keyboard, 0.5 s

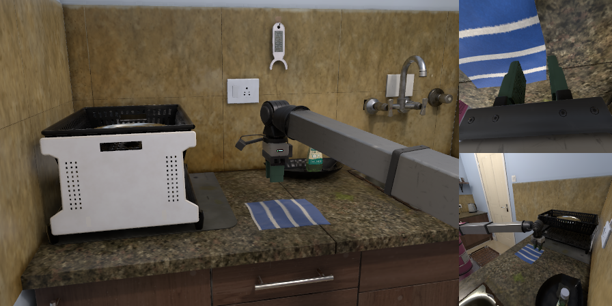R 128 313 1040, 0 100 1, -16 -1 99, 33. Camera 397, 0 23 97, 100 1 0

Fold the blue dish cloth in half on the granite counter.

> d3 f54 s3 e1
